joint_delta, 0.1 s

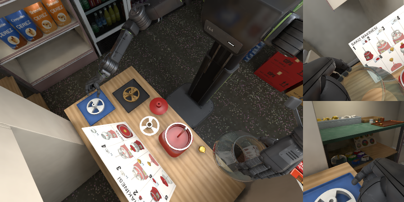R joints 53 37 -71 59 19 -30 118, 714 -289 941, 51 45 -73, 66 -75 0, 28, tips 13 11 104, 12 67 106, 6 37 63, -8 34 55, -18 33 50. L joints 123 88 -103 122 83 -73 42, 452 353 1237, 1 -14 -99, -100 -8 0, 81, tips 14 13 102, 18 -95 101, 4 -94 105, -11 -90 102, -24 -87 87. Torso joints 852. Base. Camera 682 199 1667, -25 -31 -92, -77 64 -1

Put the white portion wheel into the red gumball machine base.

R501453501431489525498493t500503499i500495499m500500500r500500499l500500500 L500500500499501499500499t495484502i499514504m500516502r502507501l500500500 B500500500
